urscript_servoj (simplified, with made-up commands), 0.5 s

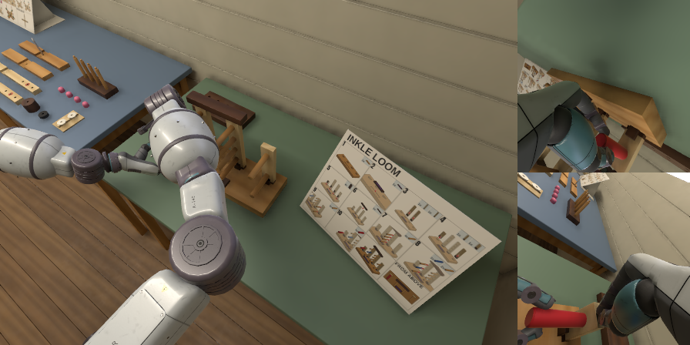R joints 131 -5 -93 72 78 -41 1, 781 423 928, 33 10 -94, 19 97 17, 0, tips 17 53 152, 25 63 155, 9 56 78. L joints 74 89 -60 133 -7 -32 -25, 694 396 873, 94 33 1, -29 81 51, 10, tips 19 -35 154, 27 -75 155, 9 -56 87. Torso joints 285. Base. Camera 526 -345 1637, 36 47 -81, 77 -64 -3
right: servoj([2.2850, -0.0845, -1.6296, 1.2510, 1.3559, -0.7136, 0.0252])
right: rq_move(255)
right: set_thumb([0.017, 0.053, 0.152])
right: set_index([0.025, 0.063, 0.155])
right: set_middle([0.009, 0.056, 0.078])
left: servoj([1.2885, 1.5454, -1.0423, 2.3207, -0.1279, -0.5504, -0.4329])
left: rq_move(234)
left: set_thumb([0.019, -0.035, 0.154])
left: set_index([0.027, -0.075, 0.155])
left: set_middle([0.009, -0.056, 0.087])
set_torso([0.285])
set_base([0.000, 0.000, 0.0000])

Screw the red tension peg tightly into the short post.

right: servoj([2.2650, -0.0956, -1.6408, 1.2268, 1.3626, -0.7092, 0.0041])
right: set_thumb([0.024, 0.077, 0.141])
right: set_index([0.030, 0.036, 0.142])
left: servoj([1.2890, 1.5406, -1.0422, 2.3118, -0.1238, -0.5460, -0.4371])
left: rq_move(221)
left: set_thumb([0.022, -0.031, 0.153])
left: set_index([0.025, -0.080, 0.154])
set_base([0.000, 0.000, -0.0002])
